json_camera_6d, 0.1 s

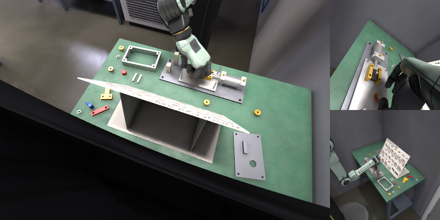R 117 -152 652, -4 48 88, 77 57 -27, 14, tips 22 33 129, 23 80 131, 8 53 89, -13 48 79. Base. Camera 1405, -1 -40 -92
{"arm": {"position": [0.117, -0.152, 0.652], "rotation": [0.633, -0.665, 0.396, 0.773, 0.573, -0.274], "gripper": 0.014, "thumb": [0.022, 0.033, 0.129], "index": [0.023, 0.080, 0.131], "middle": [0.008, 0.053, 0.089], "ring": [-0.013, 0.048, 0.079]}, "base": [0.000, 0.000, 0.000]}

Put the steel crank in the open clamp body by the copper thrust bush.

{"arm": {"position": [0.116, -0.158, 0.632], "rotation": [0.633, -0.666, 0.394, 0.773, 0.573, -0.273], "gripper": 0.014, "thumb": [0.022, 0.033, 0.129], "index": [0.023, 0.080, 0.131], "middle": [0.008, 0.052, 0.089], "ring": [-0.013, 0.048, 0.080]}, "base": [0.000, 0.000, 0.000]}
